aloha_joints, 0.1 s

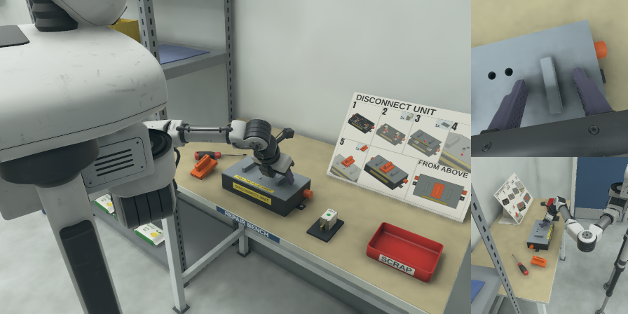R joints -83 84 89 131 -56 -80 114, 702 137 83, 52 14 -84, 27 -96 1, 56. Torso joints 653. Base. Camera 100 -541 649, 47 74 -48, 83 -55 -3
[-1.442, 1.465, 1.561, 2.293, -0.980, -1.397, 1.989, 0.51, 0.653, 0.000, 0.000, 0.000]

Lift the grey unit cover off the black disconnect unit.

[-1.442, 1.465, 1.561, 2.293, -0.981, -1.397, 1.989, 0.17, 0.653, 0.000, 0.000, 0.000]
